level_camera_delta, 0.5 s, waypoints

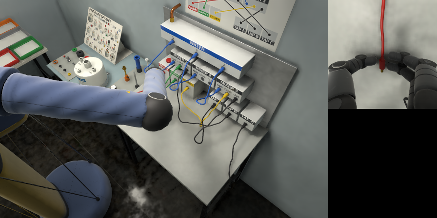R -102 1157 776, 7 99 -7, 72 0 69, 24, tips 0 -24 159, 15 22 160, -15 22 160. Base. Camera 1961, -5 80 60, 100 6 0

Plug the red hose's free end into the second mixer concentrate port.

R500501500500500500485t500508500i500491500m500491500 B500500500
